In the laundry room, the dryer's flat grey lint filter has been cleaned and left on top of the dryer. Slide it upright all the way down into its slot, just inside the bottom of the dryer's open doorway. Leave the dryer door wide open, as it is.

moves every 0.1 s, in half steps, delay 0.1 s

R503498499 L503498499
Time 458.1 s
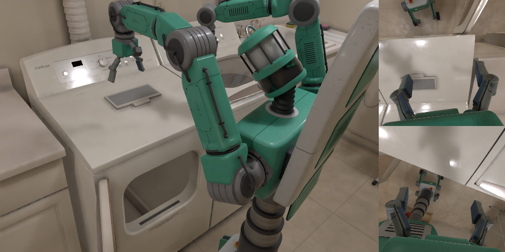C533 R521627557499600500564500577116e601557530 L451617508500600500435500424116e505566442

B499501494
B497505479
B495509462
B494512450
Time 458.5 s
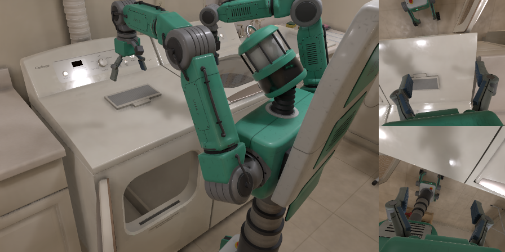C533 R526628559499600500568500574116e603557528 L453617513500600499432500427116e504566443

L501496494 B494513447
B494511454
B496507469
hold
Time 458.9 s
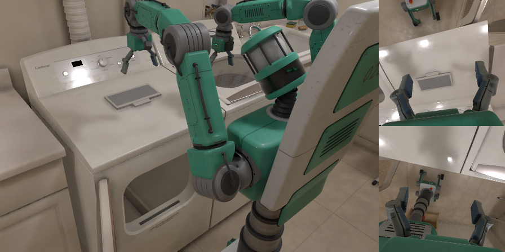C533 R538627560499600500577501564116e612557519 L460617524500600499423500436116e502566450

hold
hold
hold
hold
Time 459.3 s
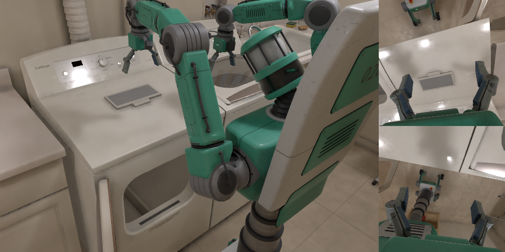C533 R540628561500600500578500563116e613557518 L461617526500600500422500438116e502566451

hold
hold
R508498506 L499506513502500501500
R515498515 L498516530505500504500
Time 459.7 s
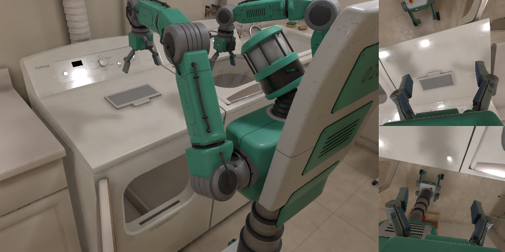C533 R540627561499600500578500563116e613557518 L461617526500600500422500438116e502566451

R526498531 L494534554506498507500
R534498541 L492548573509498508500
R531498535 L490560583513498510500
R520498520 L492562584513498510500
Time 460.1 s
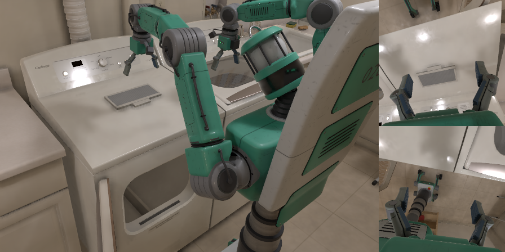C533 R546628568499600500578500563116e616557521 L459626539495600505422500437116e500571459

R509496504 L493566577512498512500
L493572576514498513500
L491574570515498511500
L490572563515498511500
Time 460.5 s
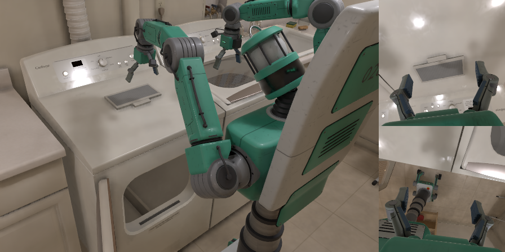C533 R547628569499600500578500563116e617557522 L458642557487598514423499436116e500581471

L490564552511498509500
L491554540509500508500
L494540528
L497528516
